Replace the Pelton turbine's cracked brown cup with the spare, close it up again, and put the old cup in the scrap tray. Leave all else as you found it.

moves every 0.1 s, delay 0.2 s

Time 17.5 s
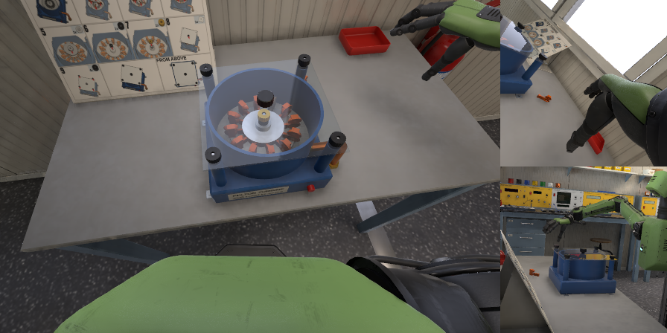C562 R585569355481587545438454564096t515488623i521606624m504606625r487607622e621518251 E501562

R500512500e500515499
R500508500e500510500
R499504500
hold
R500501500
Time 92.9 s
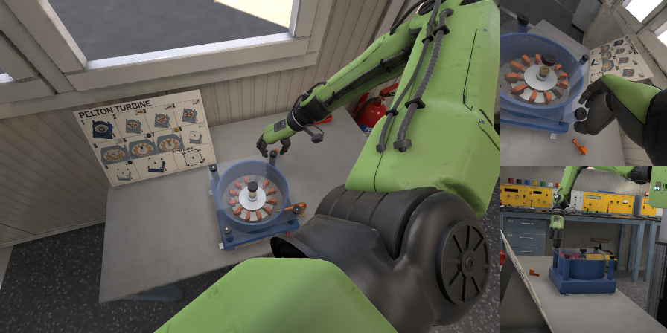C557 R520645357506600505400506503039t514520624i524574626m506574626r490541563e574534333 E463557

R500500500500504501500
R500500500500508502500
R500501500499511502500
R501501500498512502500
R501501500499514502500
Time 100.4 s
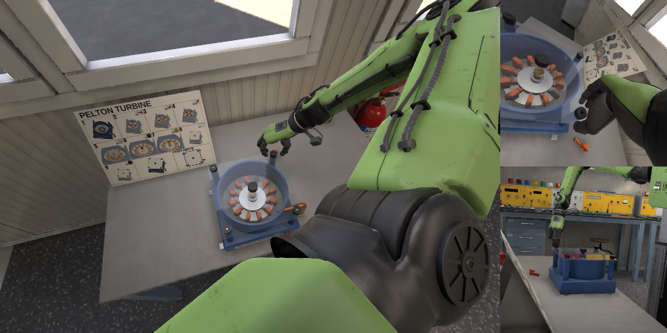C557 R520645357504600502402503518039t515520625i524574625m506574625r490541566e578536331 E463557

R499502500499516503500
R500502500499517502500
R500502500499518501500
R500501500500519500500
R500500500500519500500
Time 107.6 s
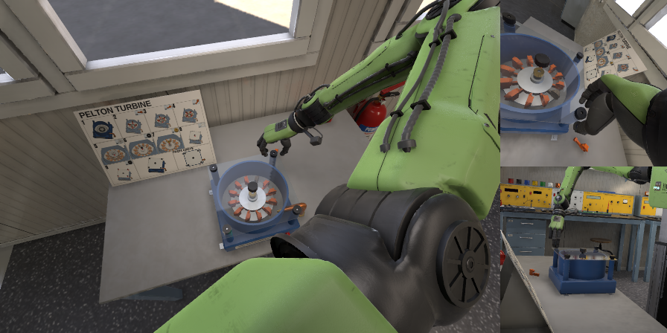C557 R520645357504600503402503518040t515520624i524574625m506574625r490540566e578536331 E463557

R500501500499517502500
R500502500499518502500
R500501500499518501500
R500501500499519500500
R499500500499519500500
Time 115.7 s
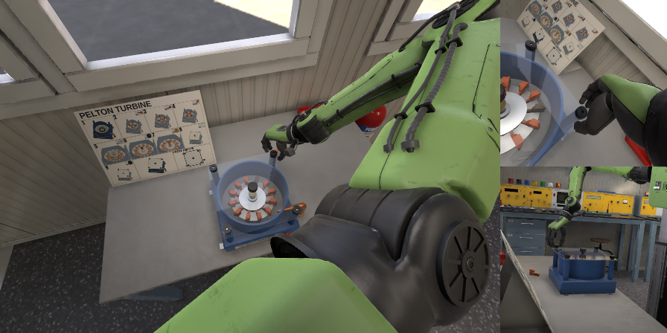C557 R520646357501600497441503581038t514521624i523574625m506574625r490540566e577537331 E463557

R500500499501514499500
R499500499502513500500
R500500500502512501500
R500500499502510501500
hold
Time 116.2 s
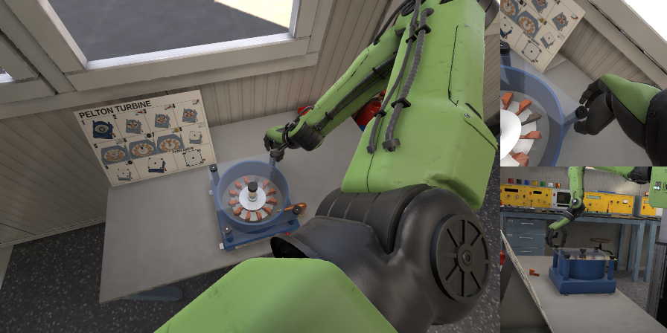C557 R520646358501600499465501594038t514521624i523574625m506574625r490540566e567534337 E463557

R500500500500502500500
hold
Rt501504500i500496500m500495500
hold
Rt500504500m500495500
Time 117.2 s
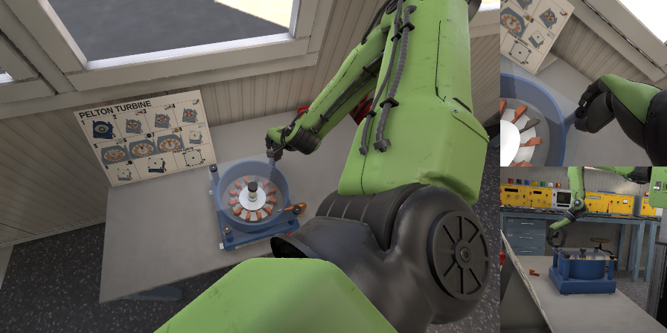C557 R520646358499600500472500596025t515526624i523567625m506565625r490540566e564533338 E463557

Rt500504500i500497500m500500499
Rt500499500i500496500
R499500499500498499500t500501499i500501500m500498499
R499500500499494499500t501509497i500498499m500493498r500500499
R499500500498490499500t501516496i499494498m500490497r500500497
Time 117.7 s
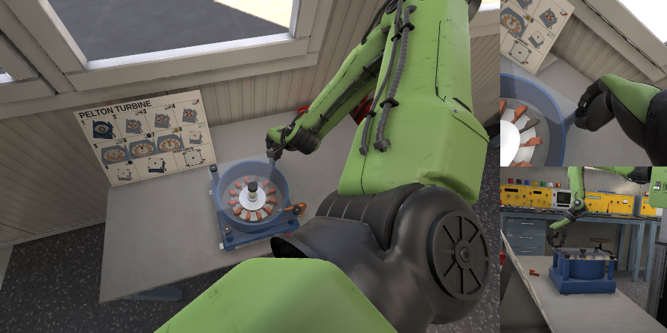C557 R520646358500600500471500596021t515528624i524564625m506564625r490540566e564533338 E463557

R500499500498488499500t501512497i499495499m500493498
R500499500498487500500t500514497m500493498r500500497
R499499500498485500500t500514496i499495499m500492497r500500497
R499499500499484501500m500491497
R500499500500483501500t500515495i499494498r500500497
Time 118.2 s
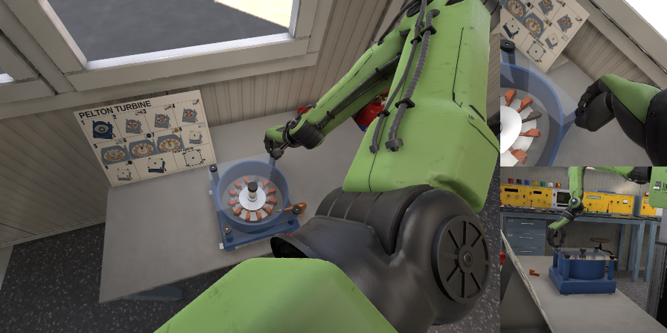C557 R520646358502600497451504587018t516530624i523564625m506562625r490540562e573535334 E463557

R500500499501482501500t500516495m500491496
R500500499502481501500r500501497
R500500499502481501500
R499500499502481501500t499516495r500501498
R499500499501481501500t499517495r500501499
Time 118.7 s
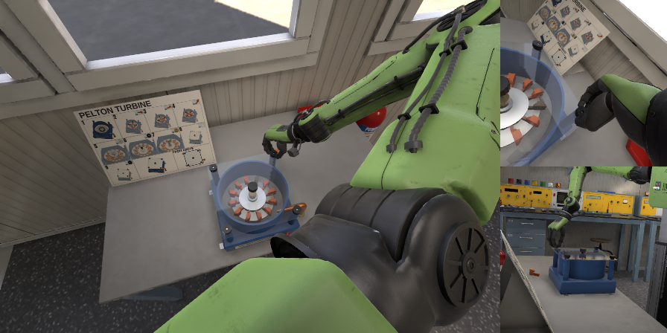C557 R520646357501600499425501566018t516530624i523563625m506562625r490541558e583540328 E463557

R499499499500481500500i499494498m500490496r500501499
R499499499500481499500t500518494r500501499
R500498499500482499500i499493498
R500497499500483498500t501520493i499492498m500488495
R500497499501484498500
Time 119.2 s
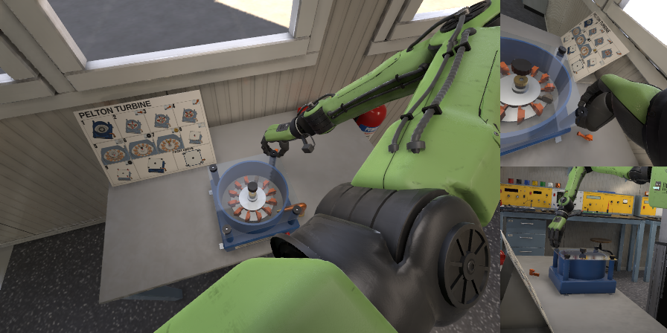C557 R520646357501600500407501537018t515530624i523563625m506562626r490543556e582539328 E463557

R499497499502485498500m499487494
R499497498502486498500i499491497
R499497498502487497500
R499497499501489497500
R499497499501492498500t500518494
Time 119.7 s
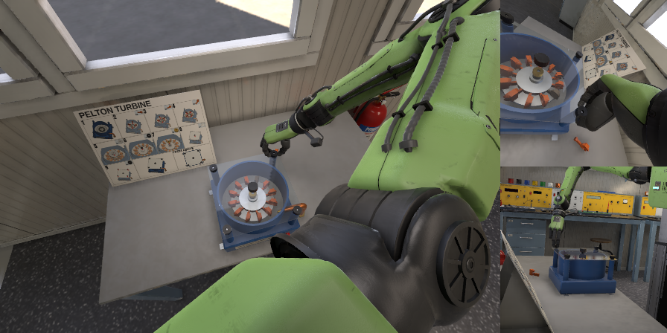C557 R521646356504600504401504510017t516532624i524564625m505563626r490543556e577536331 E463557

hold
R499497499
hold
hold
Rt500509498i499495499m500493497
Rt500501500i500501500m500499500
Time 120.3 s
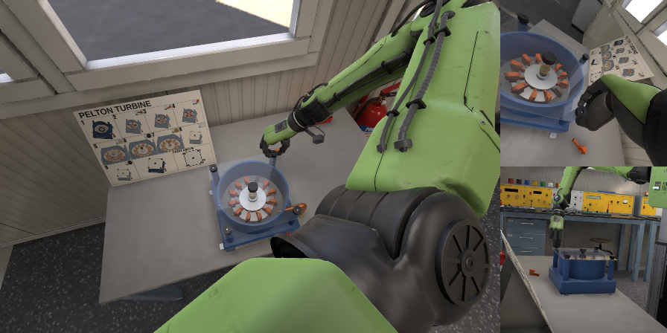C557 R521645356506600505400505503017t516532624i524564625m505563626r490543556e575535332 E463557

Rt500499500i500502500m500501500
R499498499t500498500i500503500m500502500
Rt500496500i500503500m500503499
Rt500492500i500507500m500508499r500499502
Rt500492500m501510498r500499505
Rt500494500m501506499r500497506
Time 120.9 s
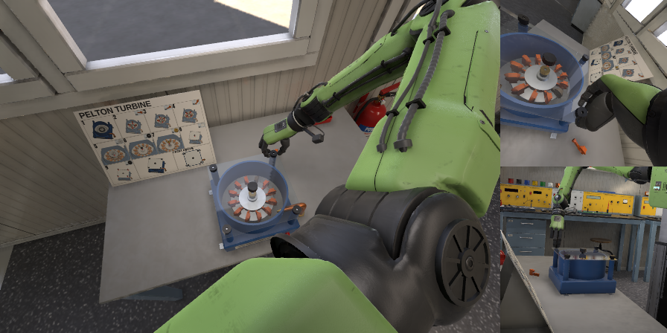C557 R521645356506600505400505503025t515528624i524568625m505567626r490543556e575534333 E463557

Rm501501500r500498506
Rr500499505
R500500500499502501500t500499500
R500500500499506501500
R500500500499510502500r500500501
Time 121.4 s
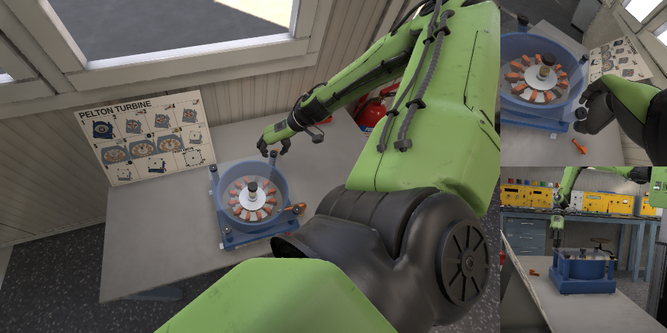C557 R521645356506600505400505504038t515521624i524574625m506574626r490540564e575535333 E463557

R500501500499512502500
R500501500498513502500
R500501501498514503500
R500502501499516503500
R500502500499517502500
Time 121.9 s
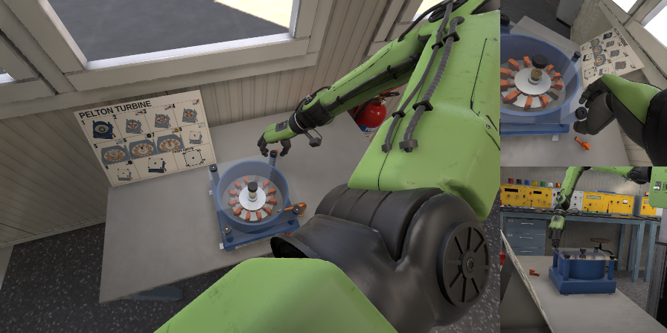C557 R520645357503600501403502523039t515520624i524574625m506574626r490540566e580537330 E463557

R500502500500518501500
R499501500500519501500
R499500500500519500500
R500500500500519499500
R500500500499519499500
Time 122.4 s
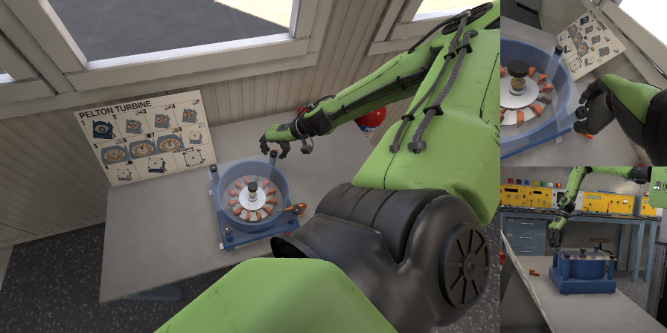C557 R520646357500600500415500553039t515520624i524574625m506574626r490540566e584540327 E463557

R500500500498519499500
R499500500498518499500
R499500500498518499500
R499500500499517499500
R500499500500516499500
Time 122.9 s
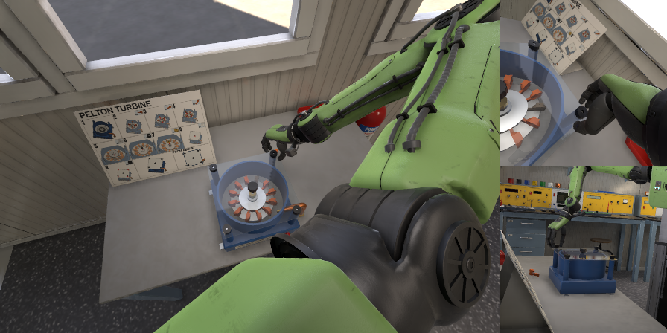C557 R520646357501600497438503579039t515520624i524574625m506574626r490540566e578537331 E463557

R500499499501515499500
R500500499502514500500
R500501499502513500500
R500501500502511501500
R499500499502508501500
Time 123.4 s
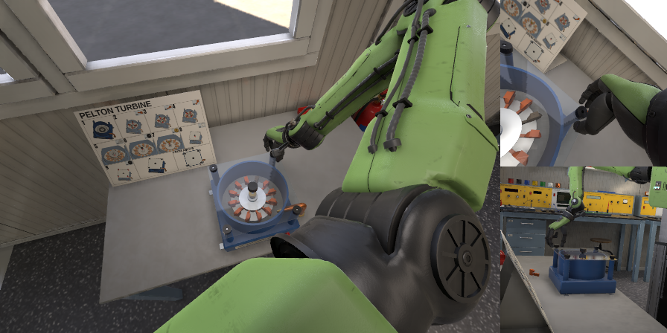C557 R520646358501600498463502593039t515520624i524574625m506574626r490540566e567534337 E463557

hold
R500500500
hold
Rt500505500i500495500m500494500
hold
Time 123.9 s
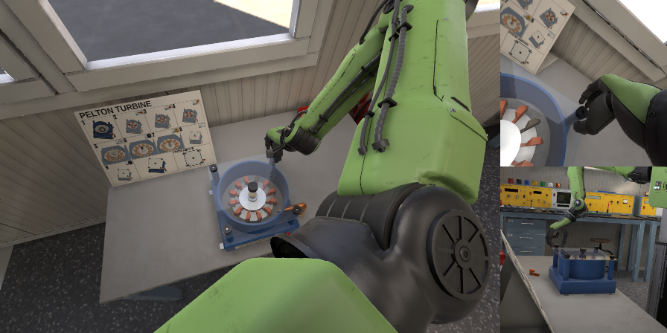C557 R520646358500600500472500596039t515520624i524574625m506574626r490540566e564533338 E463557

Rt500505500i500495500m500494500
Rt500504500i500495500m500494500
Rt500504500i500495500m500494500
Rt500504500i500495500m500494500
Rt500504500i500495500m500499499
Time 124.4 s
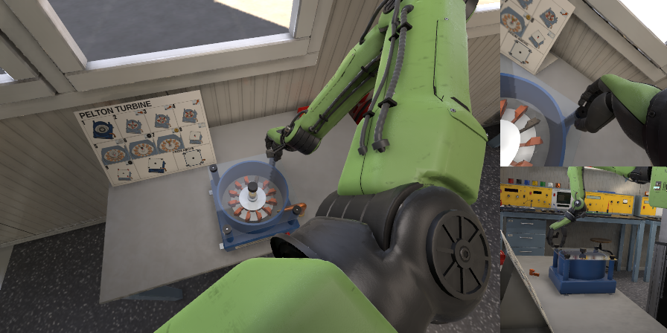C557 R520646358500600500472500596025t515526624i524566625m506565626r490540566e564533338 E463557

Rt500499500i499494500
R500500499500498500500t500505499i499498499m500496498
R500500499499494499500t501512497i499495498m500491498r500501498
R500500500498490499500t501517495i499493497m500490497r500500497
R500500500498488499500t501515496r500500497
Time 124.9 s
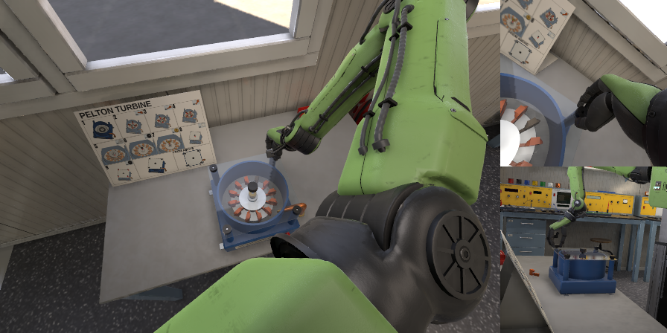C557 R520646358500600500470500595020t515529625i524563626m506563625r490540566e565533338 E463557

R500500499498487500500r500500497
R500500499499485500500r500500497
R500500499499483501500t500516495i498492498r500500497
R500500499500483501500t500517494i498491497m499491496r500500497
R500499498501482501500t500519493m499490496r500501497
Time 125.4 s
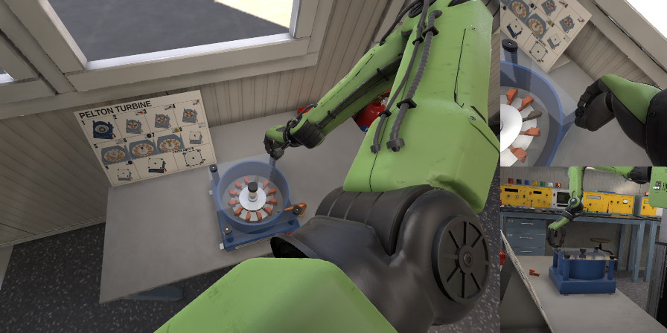C557 R520646357502600497448504585018t516530624i524563625m506562626r490540561e576536332 E463557

R500500499502481502500t500520493i498489496m500489495
R500500499502481502500r500501498
R500500499502481501500t500516494i499491497m500491496r500501499
R500500499501481500500t500513496i499493498m500492497r500501499
R500499499500481500500t501515495i498492497m499490496r500501499
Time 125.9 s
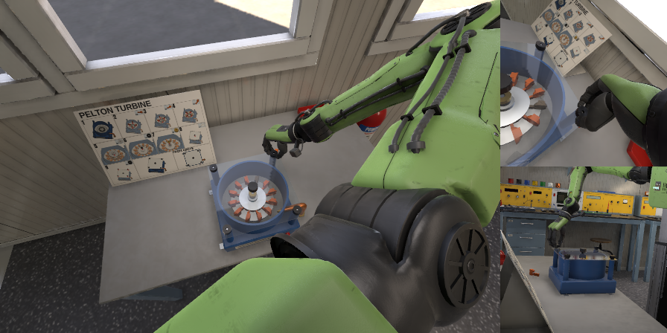C557 R520646357500600500423500564017t515530624i524562625m506562625r490541557e584541327 E463557

R500498499500481499500t501517495
R500498499500482499500
R499498499500483498500t501518494i498490497m500489496
R499497499501484498500t501519494i499489497
R499497499502485498500m500488495
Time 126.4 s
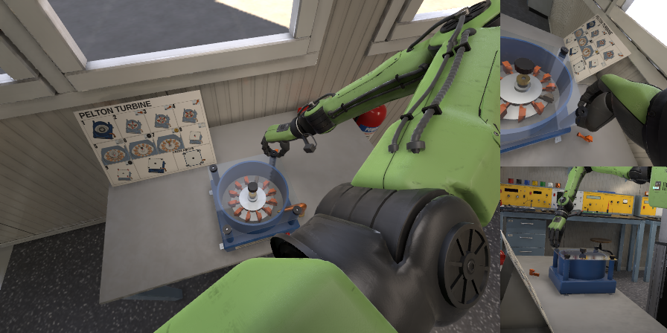C557 R520646356501600501406501534017t515531624i524563625m505563626r490543556e581538329 E463557

R499496498502486498500
R499496498501487497500
R499497498501489497500
R499497498501492498500
hold
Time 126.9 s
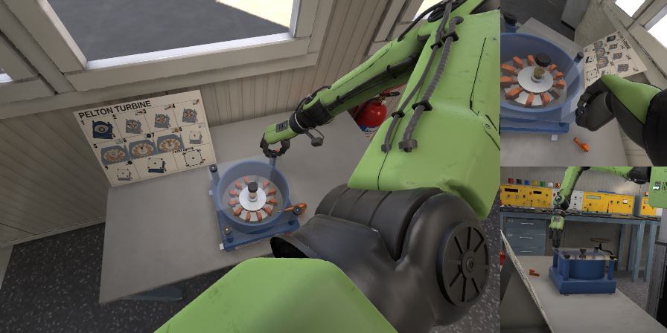C557 R521646356505600504400504508017t515532624i525563626m505563626r490543556e576535331 E463557

hold
Rt501513496i498491497m500490496
Rt500504499i499497499m500496499
Rt500499500i500501500m500501500
R499498499t500498500i500502500m500502500
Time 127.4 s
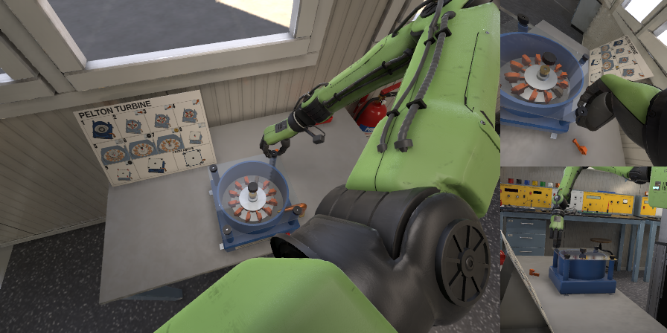C557 R521645356505600504400505503018t515531624i525564626m505564627r490543556e575535332 E463557

Rt500497500i500503500m500502499
Rt500496500i500504500m500503499
Rt500491500i500508500m500509498r500498504
Rm501508499r500499505
Rm501504499r500500507
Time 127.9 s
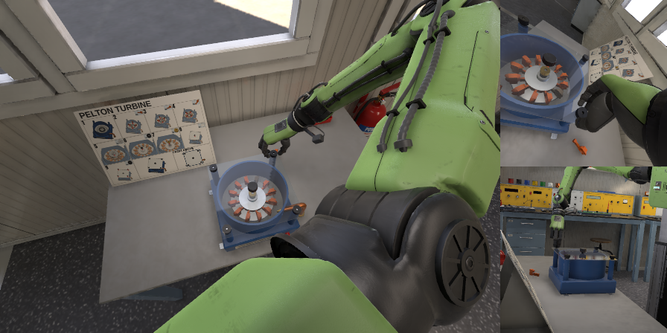C557 R521645356505600505400505503029t515526624i525569626m505570626r490542557e575535333 E463557

Ri499501500r500499506
Rm500499500r500499505
R500500500500504501500m500499500
R500500500499508502500
R500500500498511502500
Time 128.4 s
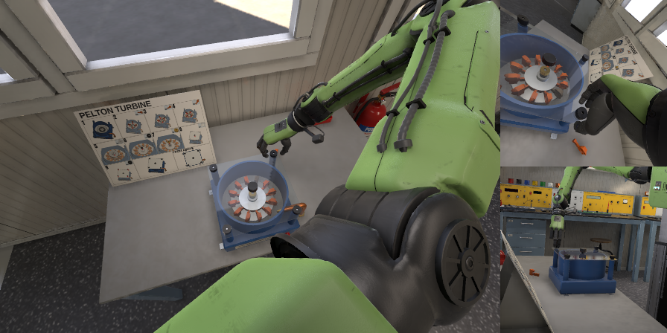C557 R521645356505600504400505506039t515520624i524573626m506574625r490540565e575535332 E463557

R500501501498512502500
R500501500499514503500
R500502500499516503500
R500502500499517502500
R500502500499517501500
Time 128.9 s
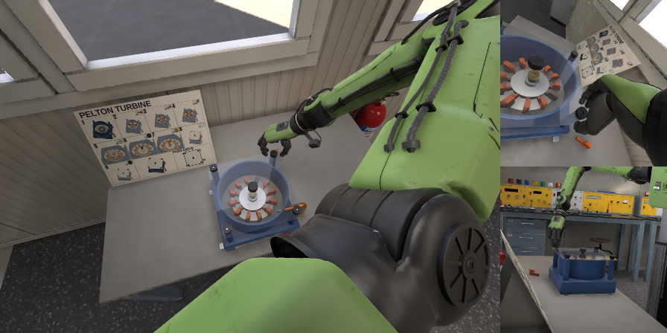C557 R520646357501600501404501529039t515520624i524573626m506574625r490540566e581538329 E463557

R499501500500518501500
R499500500501519500500
R500500500500519500500
R500500500499519500500
R500500500498519499500
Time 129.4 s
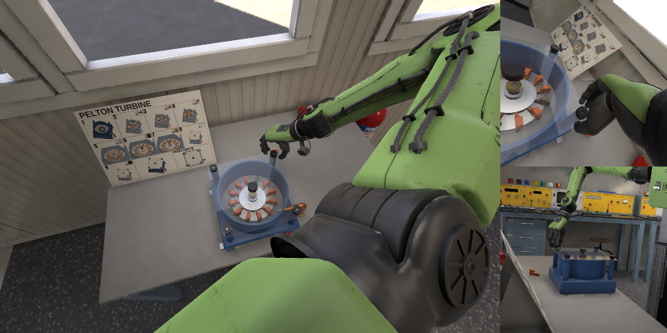C557 R520646357500600500419500559039t515520624i524573626m506574625r490540566e584541327 E463557

R500500500498519499500
R499500500498518498500
R499500500499518498500
R499500500500517499500
R499500500501516500500
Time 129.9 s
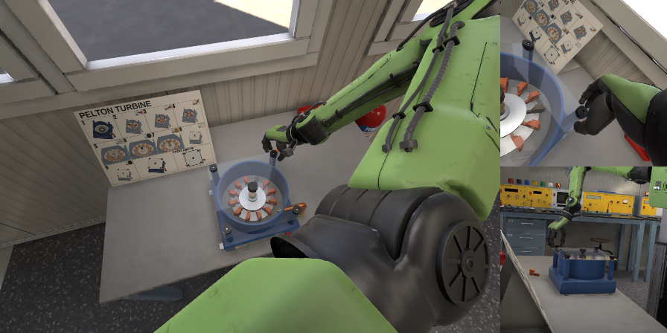C557 R520646357502600497444504583039t515520624i524573626m506574625r490540566e576536332 E463557

R499500500501514500500
R499500499502513500500
R500500500502512500500
R500500499502510501500
hold
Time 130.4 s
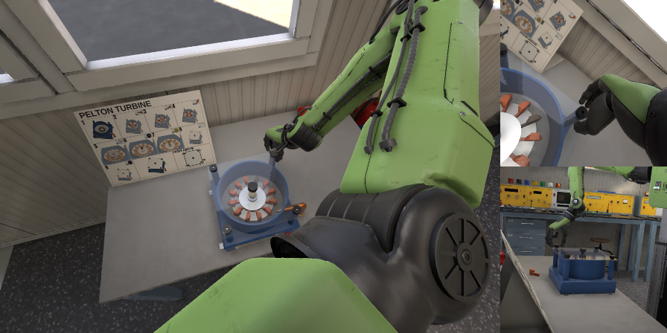C557 R520646358500600499467501595039t515520624i524573626m506574625r490540566e566533337 E463557

R500500500
hold
Rt500504500i500494500m500495500
hold
Rt500504500i500494500m500495500
Rt500504500i500494500m500495500
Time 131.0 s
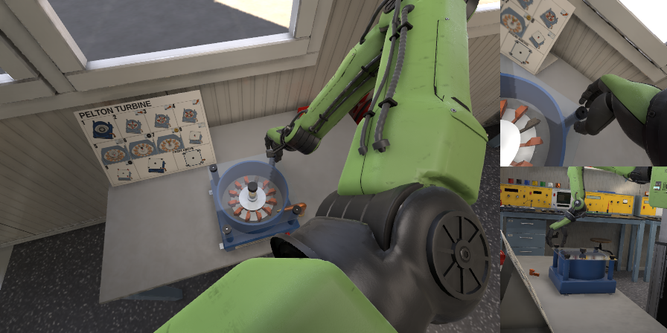C557 R520646358500600500472500596034t515522624i524570626m506571625r490540566e564533338 E463557

Ri500494500m500495500
Rt500503500i500493499m500495500
Rt500504500m500495500
Rt500504500i500499499m500495499
R500500499t500501500i499498500m500499500
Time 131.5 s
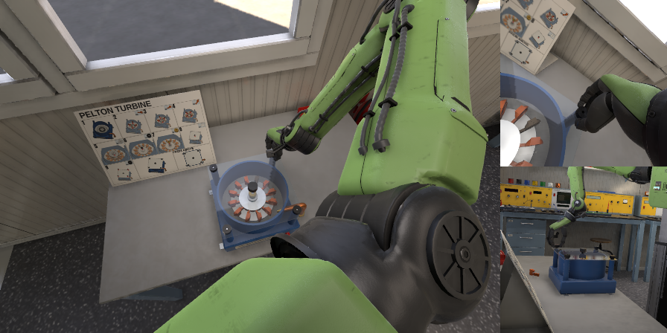C557 R520646358500600500472500596022t515527624i524563626m506564626r490540566e564533338 E463557

Rt501508498i499494499m500496498r500500499
Rt502515495i498490497m500492496r500500497
hold
R500500499500498500500t501514496r500500497
R500499499499495499500t501515496i499491497r500500497
R500499499498491499500t501516496i499490497m500492497
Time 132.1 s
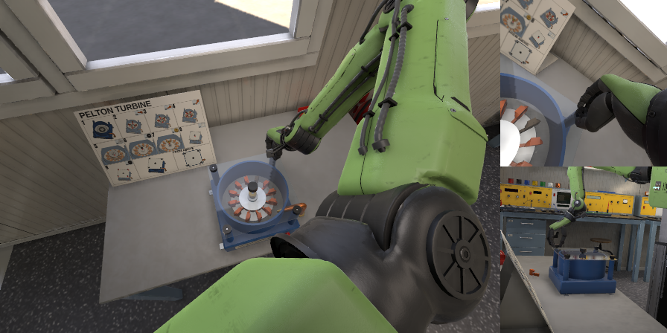C557 R520646358500600500471500596018t515529624i524562626m506562625r490540563e564533338 E463557

R500499499498488499500t501518494i498489496m499491496r500500497
R500499499498486499500t501519494i498488496
R500499499498485500500r500501497
R500499499499484501500t501518494
R501499499500483501500
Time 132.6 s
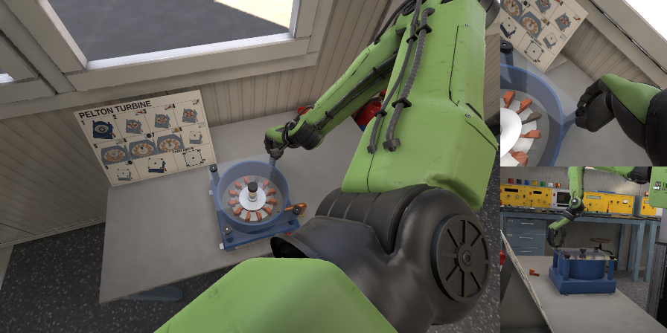C557 R520646357502600497453504588017t515530624i524561626m505562625r490541559e573535334 E463557

R501499499502482501500i497488496r500501499
R500499499502481501500
R500500499502481501500
R500500500502481501500r500501499
R500500500501480501500
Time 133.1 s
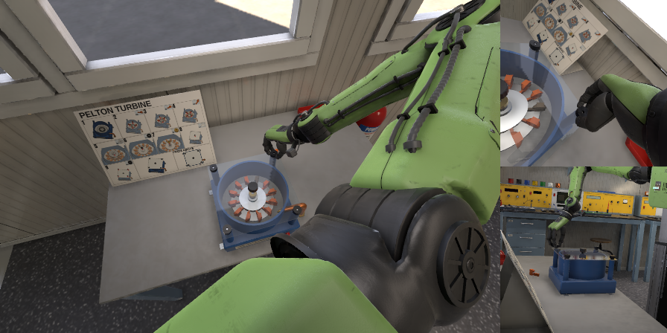C557 R520646357501600499428501569017t515530624i524562626m505562625r490542557e583540328 E463557

R500499500500480501500
R500498500500481500500
R500498500500482499500
R500497500501483498500
R499497499502483497500
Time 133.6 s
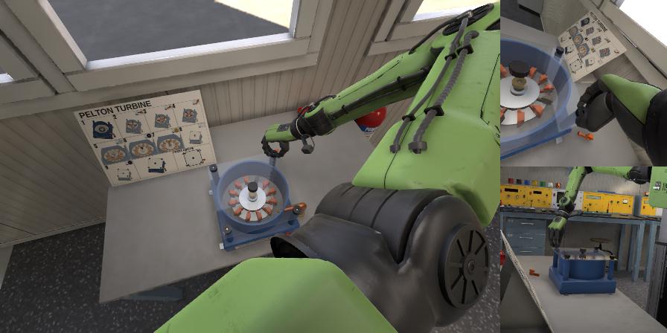C557 R520646356500600500408500540017t515530624i524562626m505562625r490543556e583539328 E463557

R499496499502485497500
R499496500501486498500
R500496500501487498500
R499496499502489498500
R499496499502492498500t500516495i497486495m501489496
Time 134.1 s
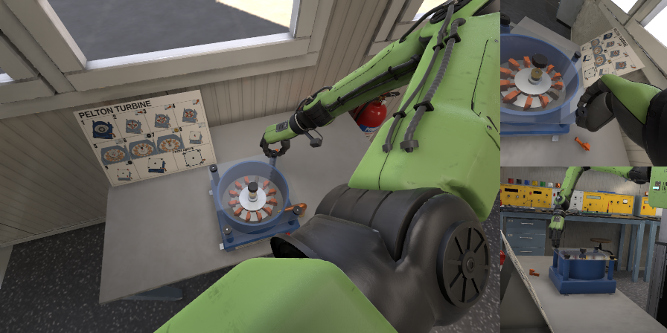C557 R521645356503600502401503513017t515531624i524563626m505563625r490543556e577536331 E463557

hold
R499497500
hold
hold
Rt501508498i499493498m500494498
